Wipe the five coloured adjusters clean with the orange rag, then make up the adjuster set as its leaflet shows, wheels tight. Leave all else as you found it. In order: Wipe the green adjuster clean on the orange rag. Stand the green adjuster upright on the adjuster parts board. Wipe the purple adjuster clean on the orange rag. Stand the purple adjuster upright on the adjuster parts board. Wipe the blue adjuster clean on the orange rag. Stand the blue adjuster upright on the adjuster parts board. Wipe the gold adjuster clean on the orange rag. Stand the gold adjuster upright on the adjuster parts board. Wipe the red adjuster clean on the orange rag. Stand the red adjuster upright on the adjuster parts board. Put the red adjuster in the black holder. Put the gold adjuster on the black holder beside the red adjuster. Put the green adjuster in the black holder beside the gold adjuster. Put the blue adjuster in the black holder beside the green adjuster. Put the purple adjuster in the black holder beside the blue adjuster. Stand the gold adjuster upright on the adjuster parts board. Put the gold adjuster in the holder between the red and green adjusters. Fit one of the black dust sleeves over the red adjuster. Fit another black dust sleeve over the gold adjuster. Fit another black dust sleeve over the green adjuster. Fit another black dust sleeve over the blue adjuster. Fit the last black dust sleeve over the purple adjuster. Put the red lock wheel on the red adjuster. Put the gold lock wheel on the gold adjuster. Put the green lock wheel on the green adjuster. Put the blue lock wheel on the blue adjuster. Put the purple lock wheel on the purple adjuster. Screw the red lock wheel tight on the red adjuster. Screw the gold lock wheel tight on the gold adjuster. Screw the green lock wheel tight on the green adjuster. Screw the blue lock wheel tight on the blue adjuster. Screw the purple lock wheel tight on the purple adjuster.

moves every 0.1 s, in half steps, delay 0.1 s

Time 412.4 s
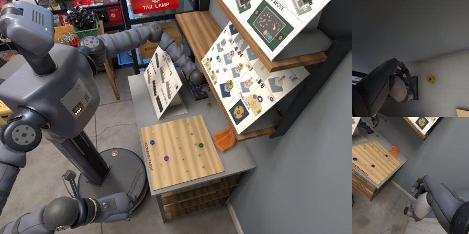C554 R451687290500600500593500538011t517528607i517566608m506543574r490540566l479539560e359665256 L538752480495600503430499428009t517472605i518439607m506456567r490458559l478460553e462664500

L458510619498464499500t500496501i500503501e463490537
L461508618497462497500t500495501i500504501
L460508615497464497500t500495500i500505500m500499502
L460510613497466497500t500496500i500505500
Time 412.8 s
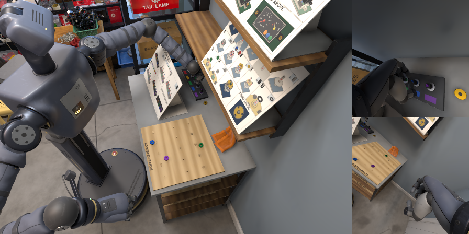C554 R451687290500600500593500538011t517528607i517566608m506543574r490540566l479539560e358665256 L529754505497600499452498412002t517467607i518442608m506457574r490460566l479461559e453662508

L460514603498468495500t500497500i501505500
L463518589500472494500t500497500i501504500
L472520564500480496500t500497500
L483516541501490498500t500497500i500502500
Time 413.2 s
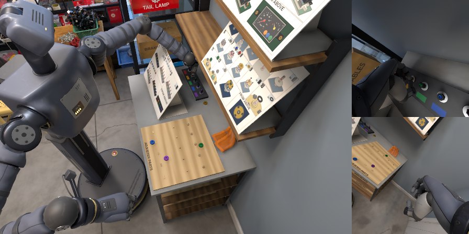C554 R451687290500600500593500538011t517528607i517566608m506543574r490540566l479539560e358665256 L522757526501600498472498404000t518463607i519448608m506456574r490460566l479461559e448662512

L491512520t500496500
L497506508t500495500
L500502500500500500500t500499499i500502499
Lt501497497i501504497m500500498r500500499l500500499
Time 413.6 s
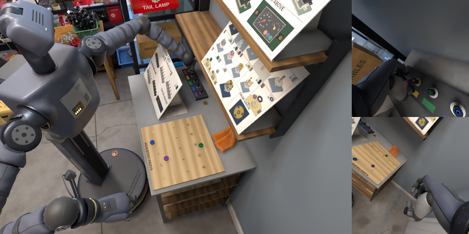C554 R451687290500600500593500538011t517528607i517566608m506543574r490540566l479539560e358665256 L520760530501600498475498403000t517460607i519448609m506456574r490460566l479461559e448663512

Lt501495496i501506496m500500497r500500497l500500497
Li501505497m500500497l501500497
Li501504498m500500498
L500498500t500501499i500498499l501500500
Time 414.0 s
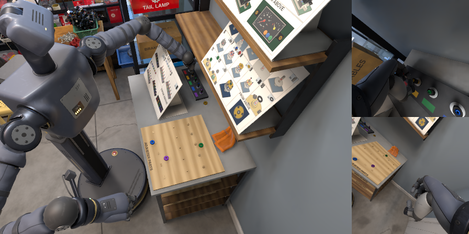C554 R451687290500600500593500538011t517528607i517566608m506543574r490540566l479539560e358665256 L520760530501600498475498403000t518460606i520450607m507456571r490460563l479461556e448663512

L499494497t499510501i498487501m500500502r500500502l500500502
L502490494t499515500i497480501m500500503
L506488485t499515500i497482500r500500502
L512490466500504504500t500510500m500500502r500500502l500500502
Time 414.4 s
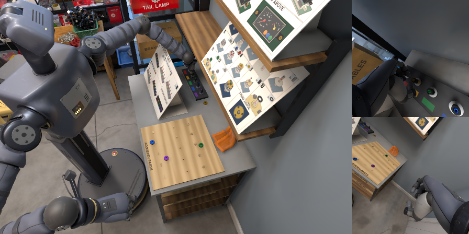C554 R451687290500600500593500538011t517528607i517566608m506543574r490540566l479539560e358665256 L520758528501600498475498403014t517473606i517432608m507456573r490460565l479461558e448662512

L521496444501506509500
L528500419502506511500i500499500e544506467
L534502402504508512500
L539500393504510512500
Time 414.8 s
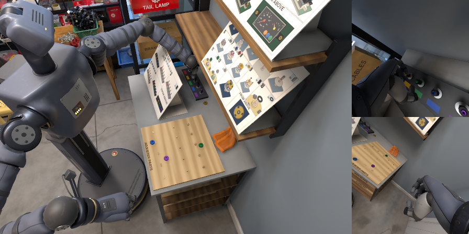C554 R451687290500600500593500538011t517528607i517566608m506543574r490540566l479539560e358665256 L526757513494600499470498405021t517478606i517428607m507456574r490460566l479461560e456664506

L537500392503510514500
L537500394503508514500
L536502396503508514500
L533506399504508512500e551514425
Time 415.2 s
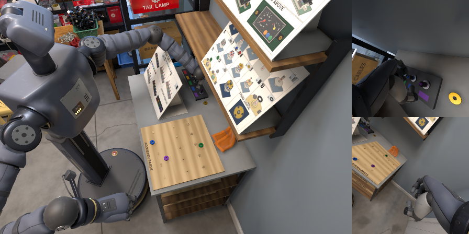C554 R451687290500600500593500538011t517528607i517566608m506543574r490540566l479539560e359665256 L533758490484599503464497407021t517478606i517428607m507456574r490460566l479461560e468668493

L530510407504508512500e549514420
L523514425503506510500
L516518444502506507500
L509516469
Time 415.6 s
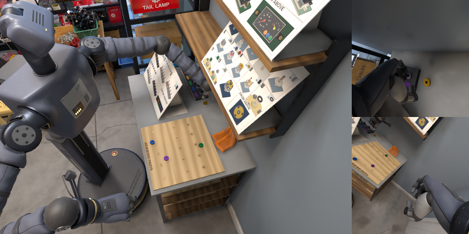C554 R451687290500600500593500538011t517528607i517566608m506543574r490540566l479539560e359665256 L538761474477597506460496408021t517478606i517428607m507456574r490460566l479461560e475672478

L505510487502502501500
L501504496
hold
hold
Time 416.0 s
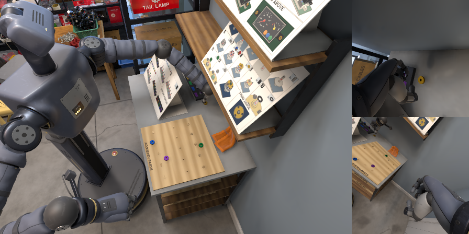C554 R451687290500600500593500538011t517528607i517566608m506543574r490540566l479539560e359665256 L539762472476597507459497409021t517478606i517428607m507456574r490460566l479461560e476673475

hold
L499500504 B500500499
R498500499 L498500506 B500500497
R495500496500502500500 L497500508500498500500 B500500494
R491500495 L495500509 B500500491
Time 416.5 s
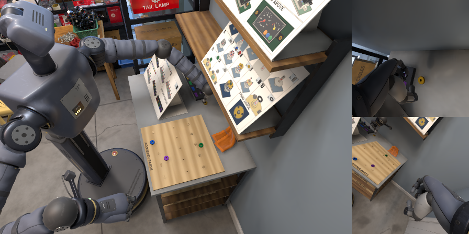C554 R450687289500600500593500537011t517528607i517566608m506543574r490540566l479539560e357665256 L539762471476597507459497409021t517478606i517428607m507456574r490460566l479461560e477673475

R490500492500502500500 L493500513500498500500 B500500489
R490498492500502500500 L491500518500496500500 B500500486
R489500494500502500500 L489500526 B500500484
R491500495500502500500 L486500531500496500500 B500500482
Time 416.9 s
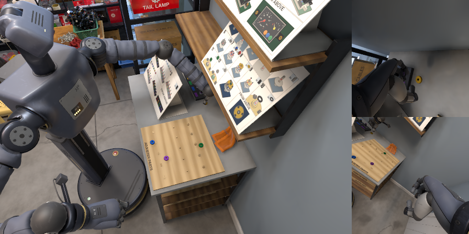C554 R443687285500600500595500532011t517528607i517566608m506543574r490540566l479539560e347661256 L540762468477597507457497410021t517478606i517428607m507456574r490460566l479461560e479672474

R492500493500502500500 L482498536500494500500 B500500480
R493498494500502500500 L482498540500492500500 B500500478
R493498496500502500500 L482500543500492500500 B500500477
R494500498 L479500546500492500500 B500500477
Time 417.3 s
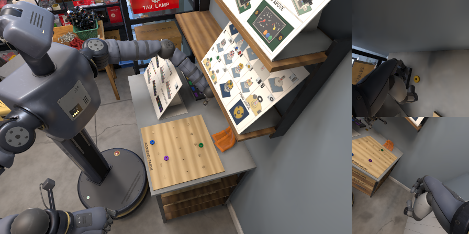C554 R435687279500600500597500524011t517528607i517566608m506543574r490540566l479539560e336656259 L541762466477597508456497410021t517478606i517428607m507456574r490460566l479461560e481671473

R496500499500502500500 L479500552500492500500 B500500477
R498500500 L477500556500490500500 B500500477
L476500554500490500500 B500500477
L476500552500492502500e483486535 B500500477
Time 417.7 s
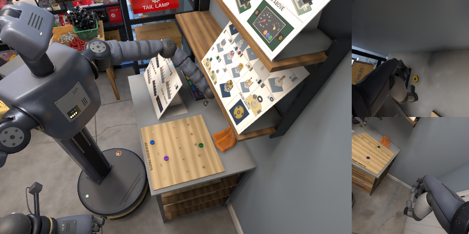C554 R426687275500600500599500517011t517528607i517566608m506543574r490540566l479539560e325655262 L541762466477597508456497410021t517478606i517428607m507456574r490460566l479461560e483670474

L477500553500492502500e484486534 B500500478
R502500500e502500498 L480500551500492500500e485488532 B500500480
R506500503500498500500 L481500552500492500500 B500500482
R508498503 L480498548500492500500 B500500484
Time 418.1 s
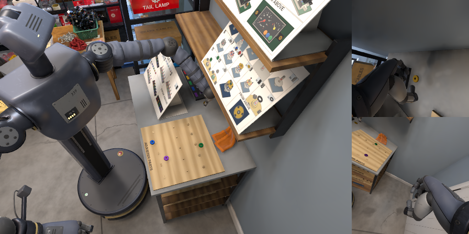C554 R419687272500600500599500511011t517528607i517566608m506543574r490540566l479539560e318655264 L541762466477597508456496410021t517478606i517428607m507456574r490460566l479461560e484667474

R507500505500498500500 L481500542500492500500 B500500487
R510500503 L484500539500492500500 B500500489
R510500503500498500500 L485500533500494500500 B500500492
R510500505 L488500525500496500500 B500500494
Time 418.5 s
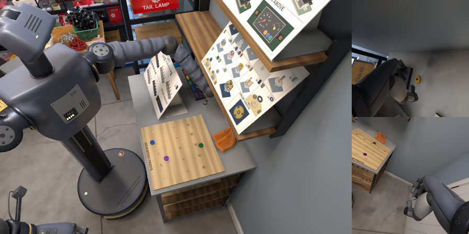C554 R417687271500600500600500509011t517528607i517566608m506543574r490540566l479539560e317659265 L540762469477597507458496409021t517478606i517428607m507456574r490460566l479461560e484666476

R512500505500496500500 L492500521500496500500
R512500505 L495500518
R510500505 L495500514500498500500
R506500502500498500500e514516497 L495500508
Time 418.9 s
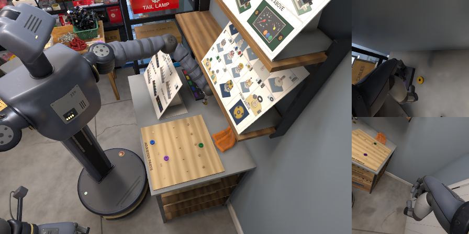C554 R418687272500600500599500510011t517528607i517566608m506543574r490540566l479539560e319663264 L539762472477597507459497409021t517478606i517428607m507456574r490460566l479461560e483666477

Re510512499
hold
hold
hold
hold
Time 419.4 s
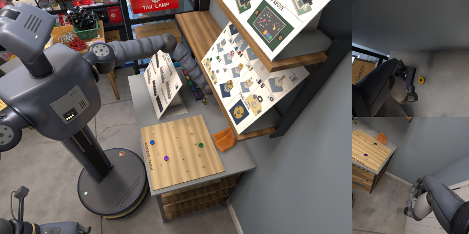C554 R419687272500600501599500511011t517528607i517566608m506543574r490540566l479539560e321665264 L539762472476597507459497409021t517478606i517428607m507456574r490460566l479461560e483666478

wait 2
L500510500
L500522500
L500536502
L500546502
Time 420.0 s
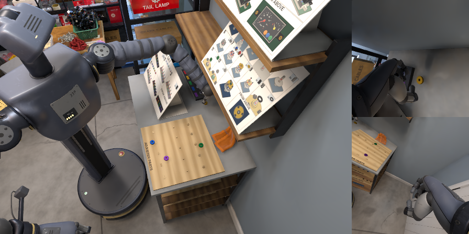C554 R419687272500600501599500511011t517528607i517566608m506543574r490540566l479539560e320665264 L539766472476597507459496409021t517478606i517428607m507456574r490460566l479461560e483668476

L500548500
L502542500
L500528502502500498500
L498516502
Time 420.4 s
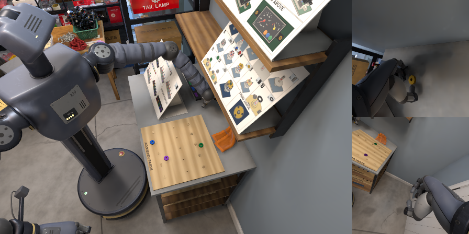C554 R419687272500600501599500511011t517528607i517566608m506543574r490540566l479539560e320665264 L539775472477597507459497409020t517478606i517429607m507456574r490460566l479461560e485673471

L498508504
hold
hold
Li499498501
Lt500496500i500503501
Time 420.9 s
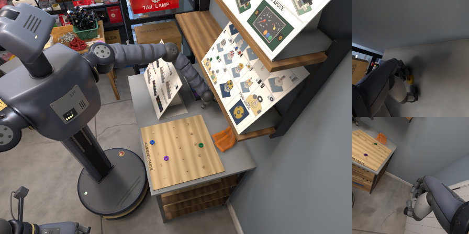C554 R419687272500600501599500511011t517528607i517566608m506543574r490540566l479539560e320665264 L539775472477597508459498409020t517478606i517429607m507456574r490460566l479461560e485674470

Lt500495500i500504501
hold
Lt500497500i500504501
Li500504501
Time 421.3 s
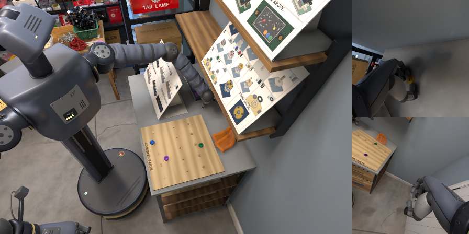C554 R419687272500600501599500511011t517528607i517566608m506543574r490540566l479539560e320665264 L539775472477597508459498409013t517473606i517433607m507456574r490460566l479461560e485674471

Lt500498500i500504501
Lt500501499i500501500m500500499r500499499l500500499
Lt500498498i500502498m500500497r500500497l500500498
Lt501496498i501503498l501500497
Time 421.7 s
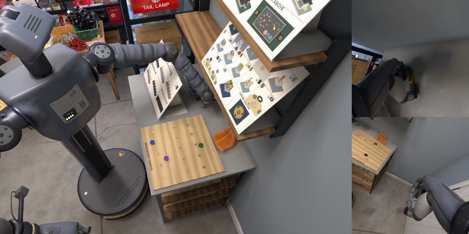C554 R419687272500600501599500511011t517528607i517566608m506543574r490540566l479539560e320665264 L539776473477597508459498409013t517474606i518435607m507456573r490460565l478461559e485674471

Lm500500497r500500497
Lt501496499i501505499m500500497r500500497l501499497
Lm500500497r500500497
Lt500496499m500500497r500500497l500500498
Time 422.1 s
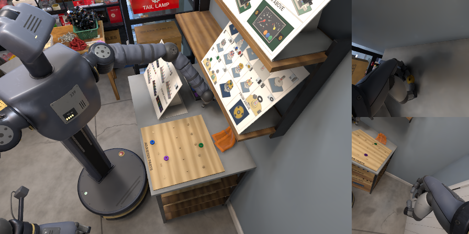C554 R419687272500600501599500511011t517528607i517566608m506543574r490540566l479539560e320665264 L539776472477597508459498409011t518472606i518435607m507456569r490460561l479460555e485674471

Lm500500497r500500497l500500498
L500496500
L500490500m500500497r500499497l500499498
L500478500
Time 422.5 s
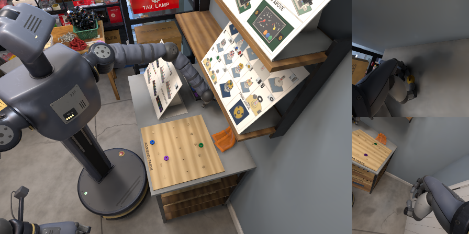C554 R419687272500600501599500511011t517528607i517566608m506543574r490540566l479539560e320665264 L539775472477597508459498409011t517472606i518435607m507456566r490460558l479460553e485673471

L500468500m500500497l500499498
L500462500
L500464502m500499498r500499499l500499499
L500472500
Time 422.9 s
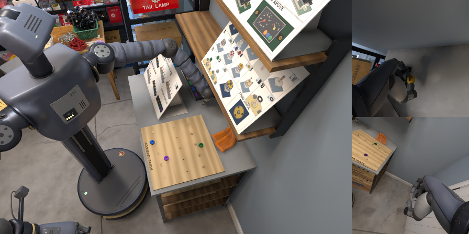C554 R419687272500600501599500511011t517528607i517566608m506543574r490540566l479539560e320665264 L539768472477597508459498409011t517472607i518435607m507456563r490459557l478459551e483669475

L500482502
Lr499498499
L500498500
hold
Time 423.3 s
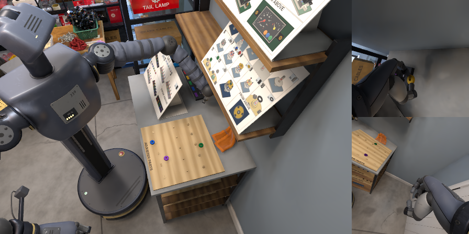C554 R419687272500600501599500511011t517528607i517566608m506543574r490540566l479539560e320665264 L539765473477597508459498409011t517472607i518435607m507455562r490457556l478458551e483668476

hold
L500500498
R502500500 L502500494500502500500 B500500502
R504500502 L505500492 B500500505
R510500505500498500500 L505500490 B500500509
R512500505500496500500 L505500488500502500500 B500500512
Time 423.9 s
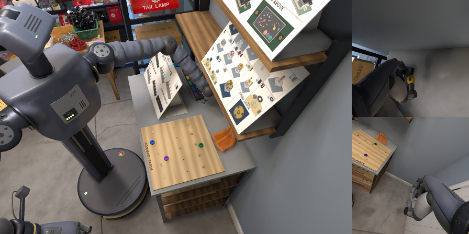C554 R420687272500600500599500512011t517528607i517566608m506543574r490540566l479539560e324666263 L539765473477597508459498409011t517472607i518435607m507455562r490457556l478458551e483668477

R512500505 L507500485 B500500514
R510500505500498500500 L510500479500504500500e512498483 B500500516
R510498503500498500500 L513500471500506500500 B500500518
R510500503500498500500 L516498466500506500500 B500500520
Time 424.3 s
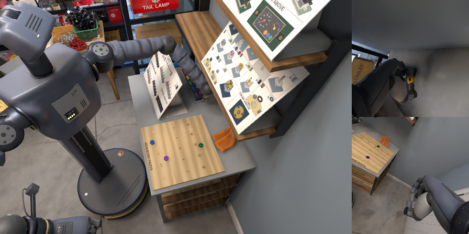C554 R428687276500600501598500519011t517528607i517566608m506543574r490540566l479539560e334669260 L537765476477597507461498408011t517472607i518435607m507455562r490457556l478458551e481668479

R507500505500498500500 L517500460500506500500 B500500522
R505500505 L521500457500508500500 B500500523
R506500503500498500500 L522500453500508500500 B500500523
L524500449500508500500 B500500523
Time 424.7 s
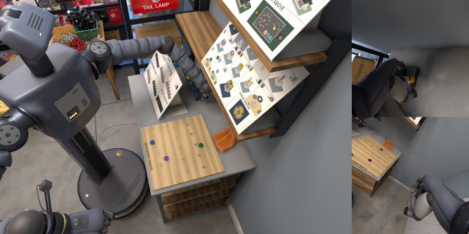C554 R437687281500600501596500526011t517528607i517566608m506543574r490540566l479539560e345670258 L536765479477597507462498407011t517472607i518435607m507455562r490457556l478458551e478670481

R502500500 L523500447500508500500 B500500523
L524500446500510500500 B500500523
L525500446500510500500 B500500523
L524500448500508500500 B500500522
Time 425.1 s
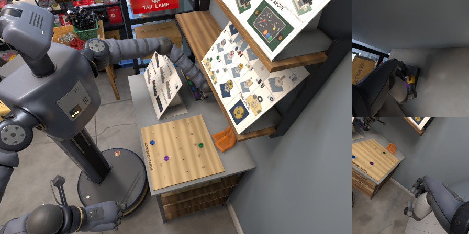C554 R445687286500600501594500533011t517528607i517566608m506543574r490540566l479539560e355671257 L536765479476597507462497407011t517472607i518435607m507455562r490457556l478458551e476672480

R496498499 L524500451498508499500 B500500520
R495500496500502500500 L523500450498508499500 B500500518
R493500496 L520498454500508500500e520500462 B500500517
R493500496 L520498458501508498500e517500468 B500500515
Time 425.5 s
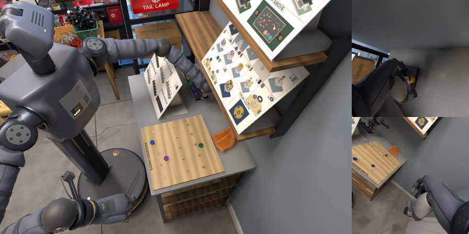C554 R451687290500600501593500538011t517528607i517566608m506543574r490540566l479539560e361670256 L536765478476597506462497407011t517472607i518435607m507455562r490457556l478458551e475673479

R493500496500502500500 L519498462501506498500 B500500512
R492500493 L514502467500506500500 B500500509
R490500492500502500500 L513500471500506500500 B500500506
R488500491500502500500 L511500476
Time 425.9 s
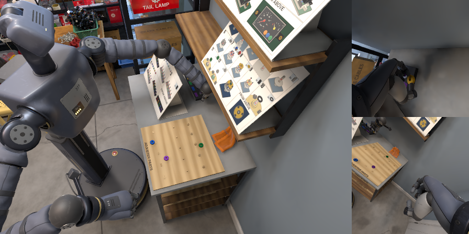C554 R453687292500600500592500540011t517528607i517566608m506543574r490540566l479539560e362668256 L537765476477597507461497408011t517472607i518435607m507455562r490457556l478458551e475674477

R490500492500504500500 L507500481500502500500
R492500493 L505500487500502500500
R493500495 L503500491500502500500
hold
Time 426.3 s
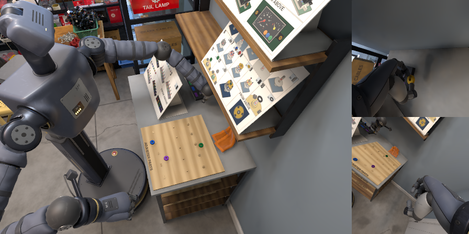C554 R451687290500600500592500539011t517528607i517566608m506543574r490540566l479539560e359665255 L539765473477597507460497409011t517472607i518435607m507455562r490457556l478458551e476675474

hold
hold
L500496500
L499490502
L497480508
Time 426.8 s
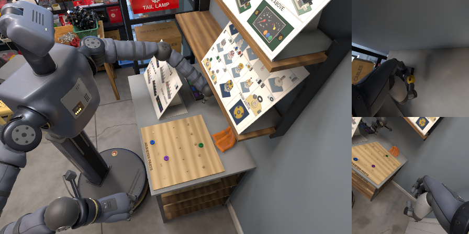C554 R451687290500600501592500539011t517528607i517566608m506543574r490540566l479539560e359665255 L539765472477597507459497409011t517472607i518435607m507455562r490457556l478458551e476675475

L494470517
L486466538498502499500
L480468559
L473478586498504499500
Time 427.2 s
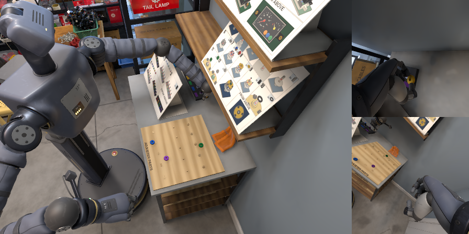C554 R451687290500600501592500538011t517528607i517566608m506543574r490540566l479539560e359665255 L537759478477597507458497409011t517472607i518435607m507455562r490457556l478458551e473670484

L466488603498504499500
L460496613498504499500e452478572
L462498614496504499500
L462498614496504499500
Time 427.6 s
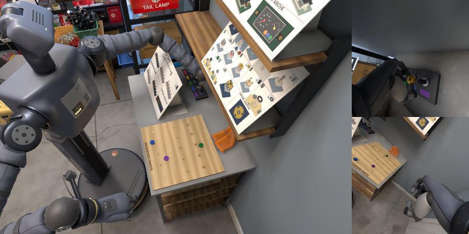C554 R451687290500600501592500539011t517528607i517566608m506543574r490540566l479539560e359665255 L530757500478597506456496410011t517472607i518435607m507455562r490457556l478458551e462665500

L461500611496504499500
L466502603498504499500
L470506591498504499500
L478510566
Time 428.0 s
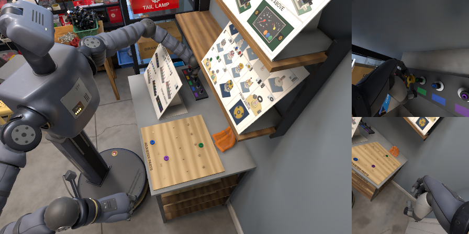C554 R451687290500600501592500539011t517528607i517566608m506543574r490540566l479539560e359665255 L522757523479598505453494412011t517472607i518435607m507455562r490457556l478458551e452663509

L486510544501502498500
L494508521
L497504508500500500500
hold
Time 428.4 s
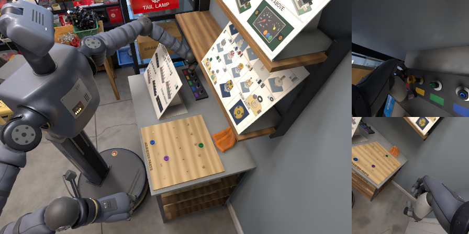C554 R451687290500600501592500538011t517528607i517566608m506543574r490540566l479539560e359665255 L519759531480598505452494413011t517472607i518435607m507455562r490457556l478458551e450663510

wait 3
L500500500
hold
hold
L501504498
L503508497497500501500
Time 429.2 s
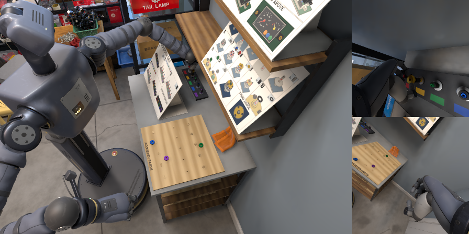C554 R451687290500600500592500538011t517528607i517566608m506543574r490540566l479539560e359665255 L519759531480598504452494412011t517472607i518435607m507455562r490457556l478458551e451664510

L503508497
L501508496
L501506498
L500506500
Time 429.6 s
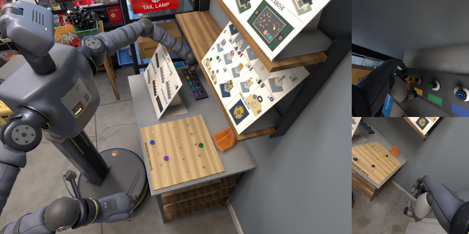C554 R451687290500600500592500539011t517528607i517566608m506543574r490540566l479539560e359665255 L520761530479598503452493413011t517472607i518435607m507455562r490457556l478458551e452665509

hold
hold
hold
Lt500498499i500503499
Lt499500500i500501500
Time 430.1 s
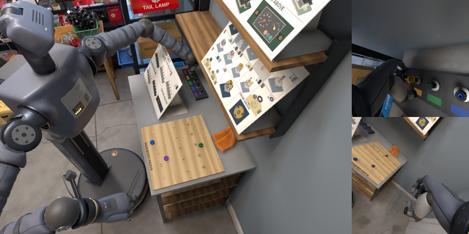C554 R451687290500600500592500538011t517528607i517566608m506543574r490540566l479539560e359665255 L520762530479598503452493413011t517472607i518435607m507455562r490457556l478458551e452665509

Lt500502500i500498500
Lt500503500i500497500
Lt500504500i500496500
Lt499504500i499496500m500501503r500501502l500501501
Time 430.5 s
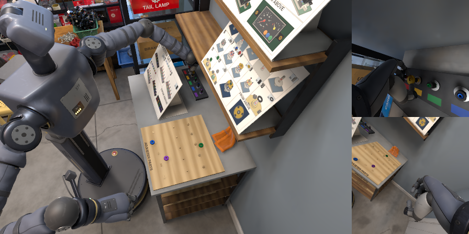C554 R451687290500600501592500538011t517528607i517566608m506543574r490540566l479539560e359665255 L520762530479598503452493413016t517475607i518432607m507455562r490457556l478458551e452665509

Li499496500m500501507r501503503l501502505
Lt500502500m500502507r500501505l500501503
Lm500501507r500501503l501501506
Lm500500505r500499505
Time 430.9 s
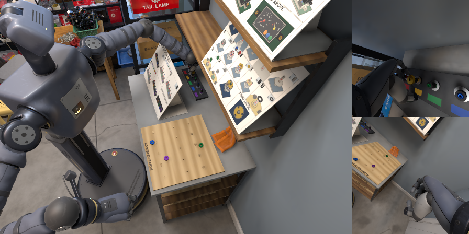C554 R451687290500600500592500538011t517528607i517566608m506543574r490540566l479539560e359665255 L520762530479598503452493413020t517478607i517428607m507457570r490459560l478460555e452665509

Lr500501505l501501504
Lm500499502
Lr500500502
L500500500502502505500r500500501
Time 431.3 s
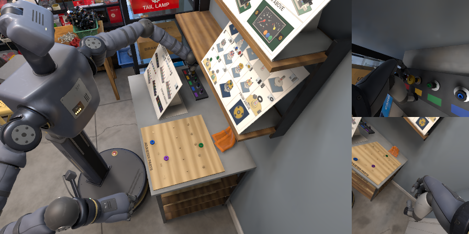C554 R451687290500600500592500538011t517528607i517566608m506543574r490540566l479539560e359665255 L520762530479598503452493413021t517478607i517428607m507456574r490460565l479461559e452665509

L501500498507506511500r500500501
L503502499514512520500
L503502499523518530500e537508464
L503502497528520534500
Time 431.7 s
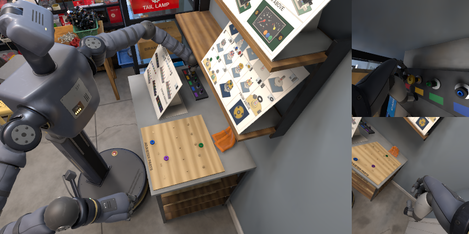C554 R451687290500600500592500538011t517528607i517566608m506543574r490540566l479539560e359665255 L519762530466593515446494416021t517478607i517428607m507456574r490460566l479461559e457667504

L505502498530522535500
L501504498528520529500
L500504500521516523500
L500502500514510514500
